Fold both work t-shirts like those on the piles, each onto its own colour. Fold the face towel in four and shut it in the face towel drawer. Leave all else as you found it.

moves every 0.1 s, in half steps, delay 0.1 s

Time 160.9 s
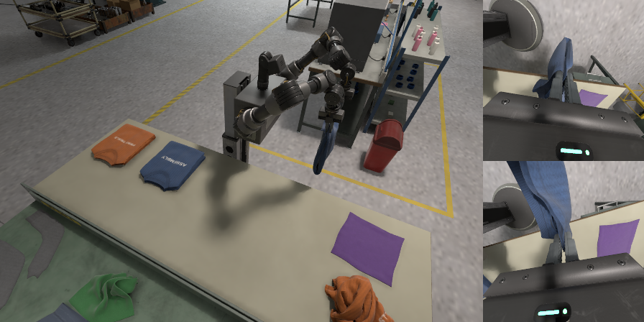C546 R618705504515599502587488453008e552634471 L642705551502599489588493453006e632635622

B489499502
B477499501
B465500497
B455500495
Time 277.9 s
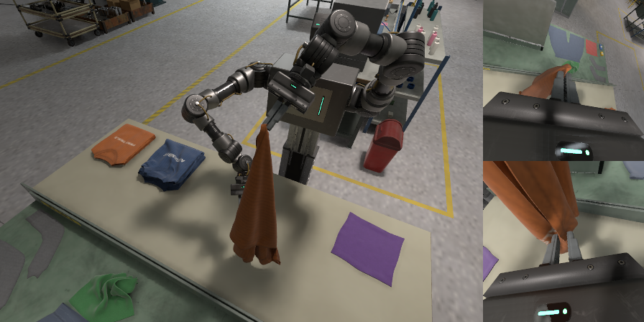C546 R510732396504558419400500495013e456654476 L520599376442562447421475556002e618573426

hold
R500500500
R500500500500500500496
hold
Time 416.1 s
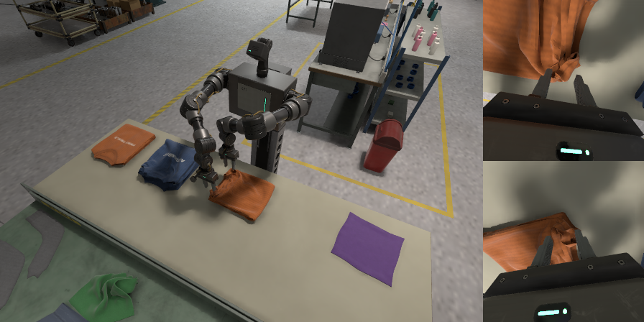C546 R464778467509599495415511552043e441686526 L490778507505599487415511552043e520677477

hold
hold
hold
hold
R511500498502500503495 L508500495499500503495
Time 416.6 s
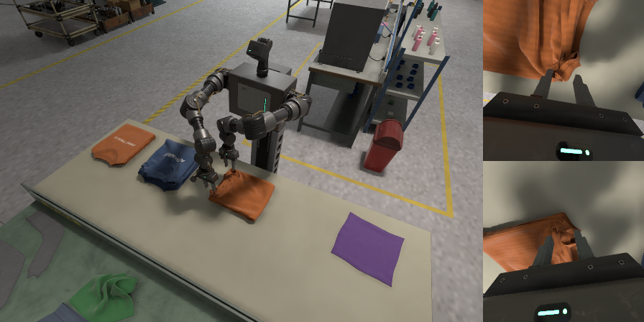C546 R464778467509599495415511552040e441686526 L490778507505599487415511552040e520677477

R522502493502500506486 L521500489502498506486
R540502489500500512500 L536502479502498511500
R548504486501498513491 L545506471501496513491
R554508484503498515500 L549510469501496516500
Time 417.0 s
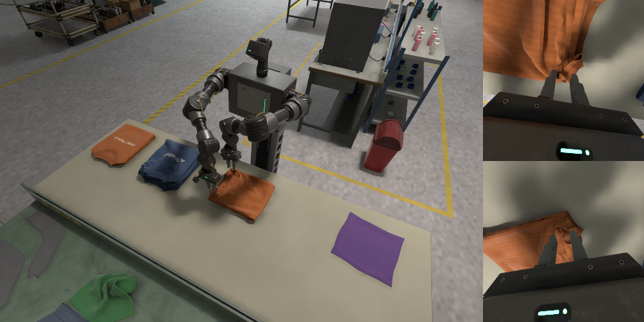C546 R470779465504600496415506552020e451686523 L495779504500599488414506551019e527678470

R552516485503498515497 L547514473503496515496
R543530489500500512500 L538528481502496511500
R529542493500500507500 L523542488502498506500e528532477
R512554497e533550496 L510552494
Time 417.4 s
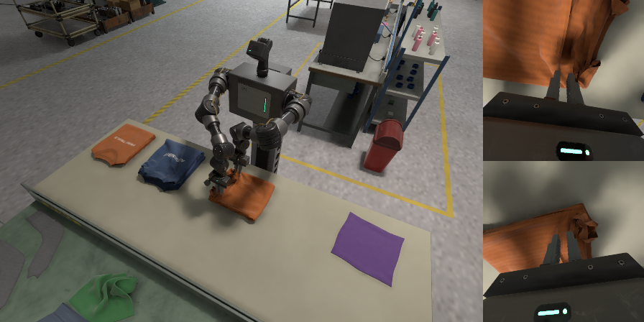C546 R480784463495600497414497551014e465691520 L504784498491599489413497548013e537683462

R502556499e521556499 L502554496498500501500
R499550498497500499500e508562502 L500548500
R499536498498500501500e513558506 L497534499
R498522504e508540505 L500520500
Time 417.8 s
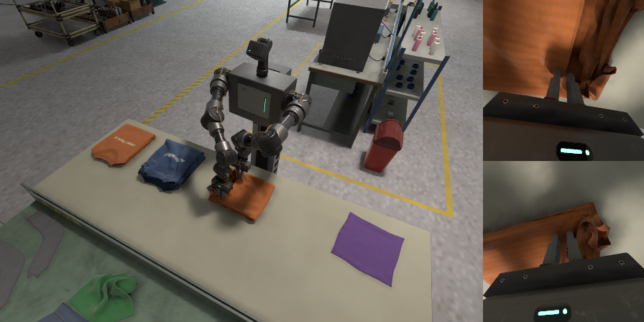C546 R480793462495600496414498551014e469703520 L504793498491599489413497548013e537691462

hold
hold
hold
L500502500
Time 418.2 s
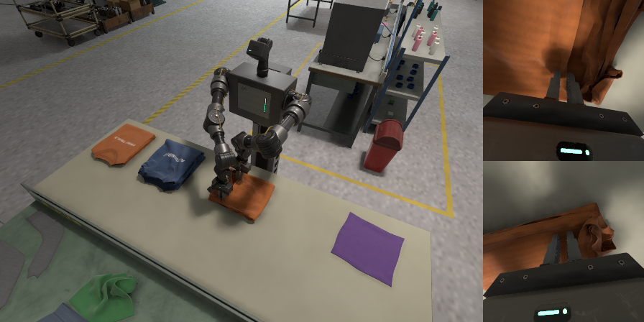C546 R480795463494600496414497551015e469705520 L504794498490599488413497548013e537692462

hold
R498502501500500500509 L498502501501500502510
R495502503501500502500 L495502503502500503500
R493500507502500503517 L493500504502500503519
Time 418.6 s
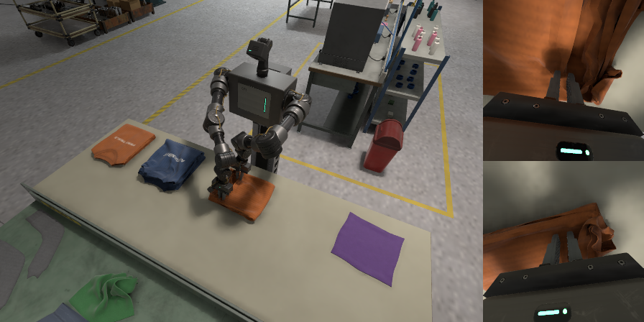C546 R479795463494600497414497551023e469705520 L503794498489599489413496548020e537692462

R491500508503500505500 L492500505502500503500
R492500505502500503510 L492500505502500503510
R491502504 L490502506
R491502504503500501510 L490502506501500502509
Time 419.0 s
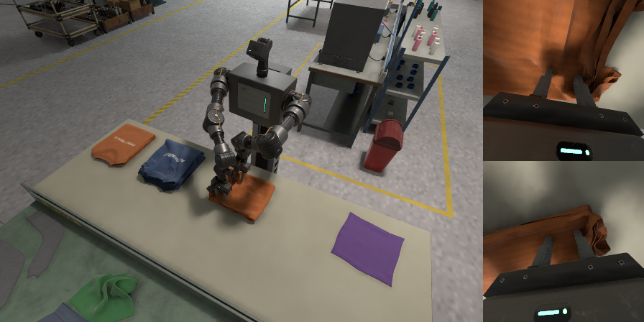C546 R478794464492600498414494551042e468704520 L502794499487599490413494548042e537692462

R489502505 L490502506500500500500
R490502506500500500509 L489502505501500497510
R488502508499500498500 L489502505
R488502508499500498510 L488502503499500498510
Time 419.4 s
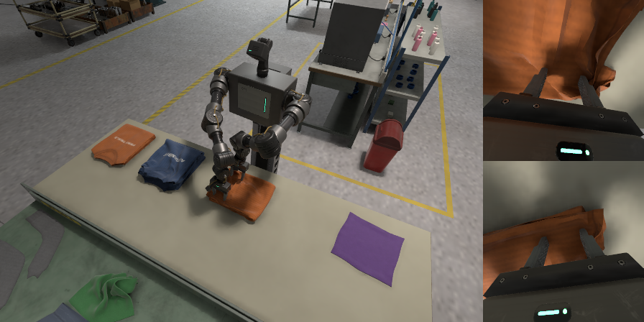C546 R476794465492600498414494551061e465704521 L500794500488599490413495548061e535692463

R487502506499500498500 L489502505
R490502506499500498509 L489502505499500498509
R489502505 L489502505
R489502505500500500510 L489502505500500500510
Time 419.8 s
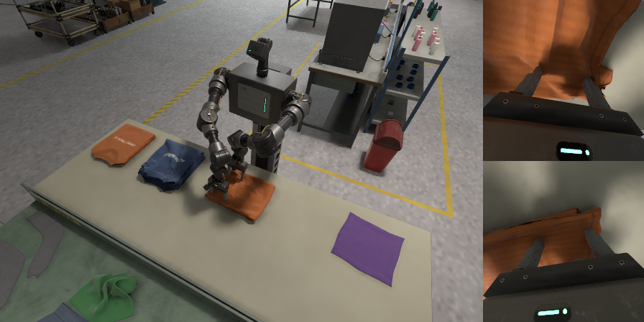C546 R474794466494600497414496551080e459704521 L498794501490599489413496548079e532692465

R487502506 L490502506500500500500
R490502506500500500509 L490502506500500500509
R488502508 L487502506
R490502506500500500510 L489502505500500500510
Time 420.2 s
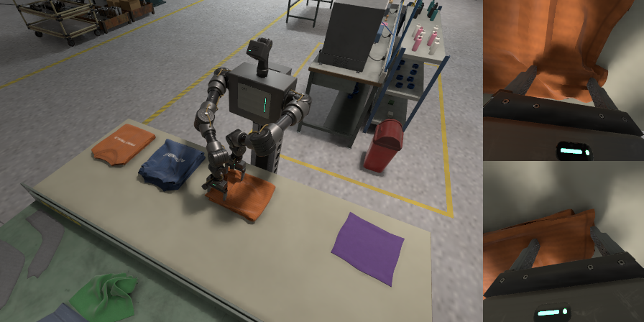C546 R471794468494600497414496551106e456703522 L495794503490599489412497548105e530692467

R487502506500500500500 L489502505
R490502506 L492502505
L493502504
hold
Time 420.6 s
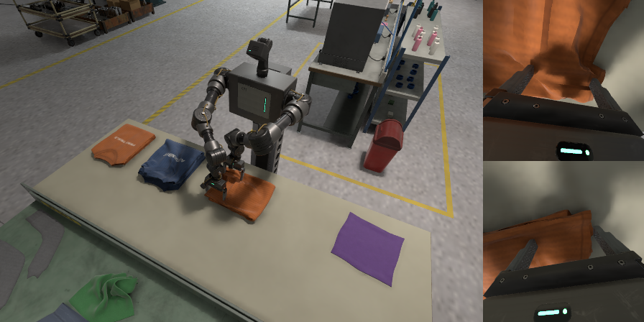C546 R470794469495600496414497551109e452703523 L494794504491599489413497548108e528692468

hold
hold
R496494500 L497492502
R492486503502500499493 L495484503500500500493
R486482504501500497500 L487482509
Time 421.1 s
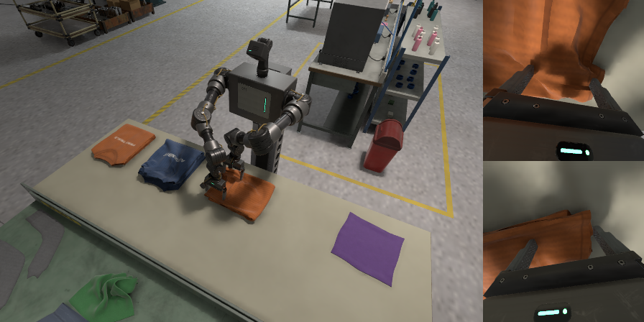C546 R469793469495600497414497551109e452702523 L493792504491599489413497548103e528691469

R481484507500500496478 L476484515500500496490
R477490508499500491500 L471490521500500493492
R475496506498500489463 L467496523500498488484
R474502505499500487500 L467502526499498487500
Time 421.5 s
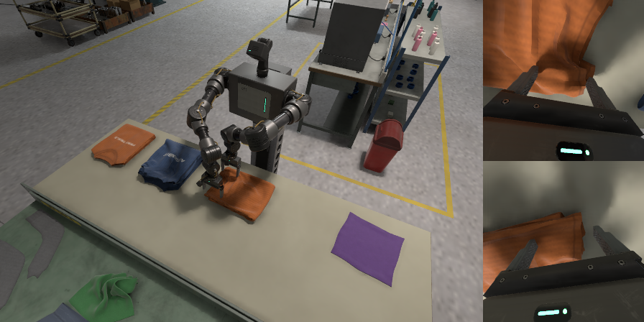C546 R465791470500600496414502551101e444701525 L488791507495599489412501548082e522690474

R478504502497500485465 L467506523499500487496
R482512502497500488500 L478516517499500491500
R489522502 L486524511500500493500
R496528500501500497500 L496526505
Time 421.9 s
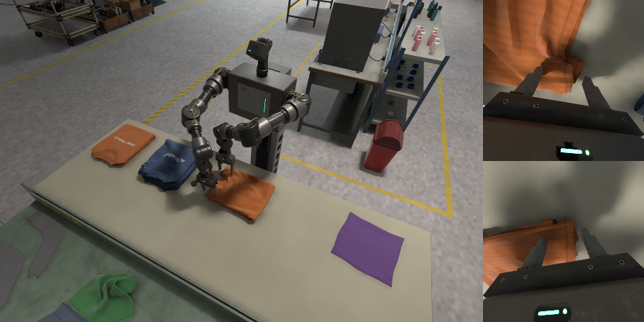C546 R461793471508600494414509551066e438703528 L483793511503599488412508548078e515692481

R499522498 L500522500
R500514500
R501506502 L501506502
hold
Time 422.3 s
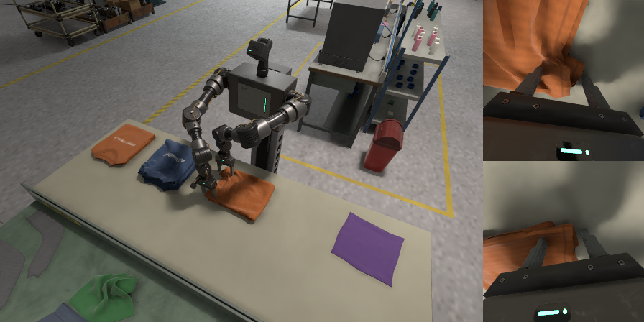C546 R461796470508599494415510551066e439705528 L483796511503599488413509548078e514694481

L500504500
hold
L500504500500500500500
R500504500500500500494 L502504499500500500493
R503504498 L503504498499500498500
R507506496499500498488 L507504496499500498486
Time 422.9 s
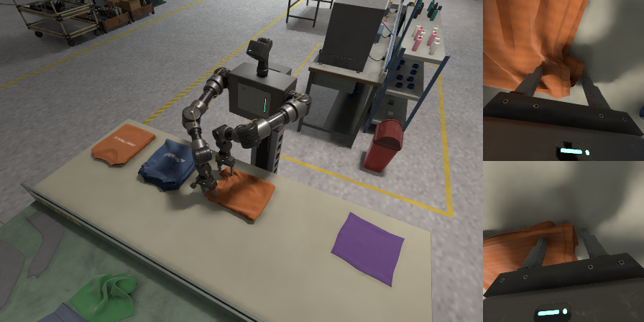C546 R461796470509599494415510551067e438705528 L483796511503599488413508548078e515694481

R507506496 L508504495498500497500
R505504497499500498492 L510502494498500497490
R508504497 L510504494500500496490
R506506498501500497496 L510504494501500497493e497492502
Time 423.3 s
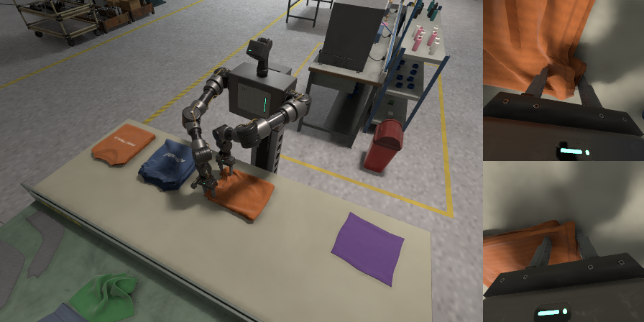C546 R463796469510599493415512551046e438705528 L485796511504599487413510548054e515694481

R508504497 L510504494498500497500e498494501
R508504497499500498493e502498496 L510502494498500497493
R509504496499500498500 L511502495498500497500
R507504496499498498494 L510502494498500497493
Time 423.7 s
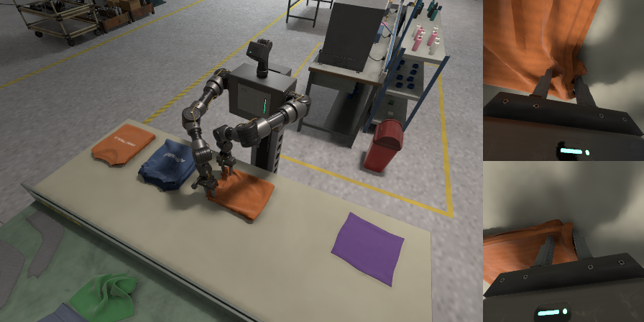C546 R464795469512599492415514551036e438705528 L486796510506599486413512547041e514693481

R508506497 L509504496498500497500
R506504498499500498494 L508502495498500497492
R508506497500500496500 L508502495
R506506498501500497494 L508502495499500498493
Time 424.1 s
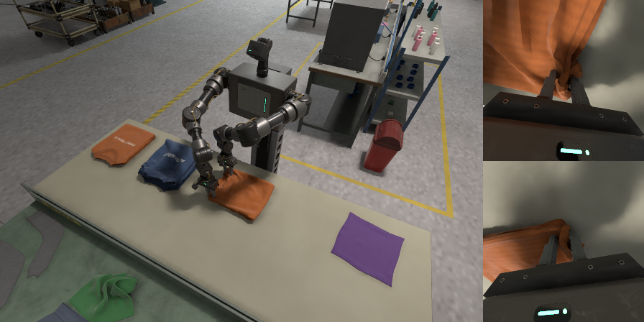C546 R466796468514599491415517550024e438705528 L488796509509598485413515547027e514693482

R508506497499500498500 L508502495498498497500
R508506497499500498494 L508502495498498497492
R507506496 L507502496
R505506497502500499495 L507502496501500497495
